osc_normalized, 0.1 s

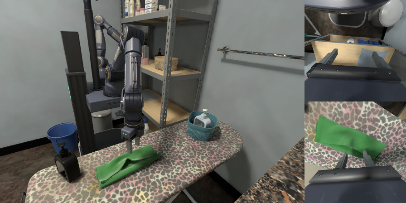R -24 -658 742, 0 0 -100, 87 49 0, 48. L 299 121 895, 0 0 -100, 0 100 0, 110. Camera -237 -1126 1197, 50 77 -41, 85 -53 4

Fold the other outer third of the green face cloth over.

[0.059, 0.012, -0.011, 0.000, 0.000, -0.082, 0.17, -0.025, 0.092, 0.001, 0.000, 0.000, 0.000, -1.00]
